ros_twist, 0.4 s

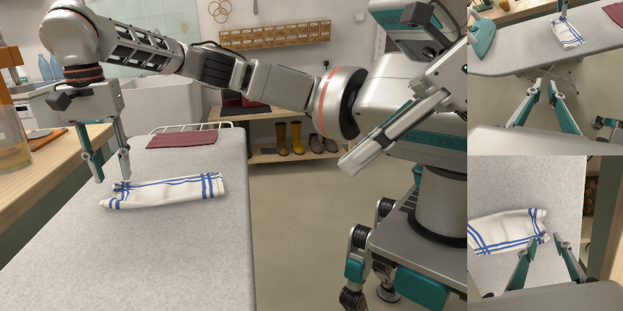R 784 -454 930, 1 0 -100, 79 -61 1, 43. L 601 -40 993, 49 -54 -69, -86 -41 -29, 17. Camera 958 119 1176, -61 -69 -40, -72 69 -10

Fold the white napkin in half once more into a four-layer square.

right_twist: {linear: {x: 0.009, y: -0.002, z: -0.028}, angular: {x: -0.01, y: 0.01, z: 0.00}}
right_gripper: {position: 0.033}
left_twist: {linear: {x: 0.000, y: 0.000, z: 0.000}, angular: {x: 0.00, y: 0.00, z: 0.00}}
left_gripper: {position: 0.017}
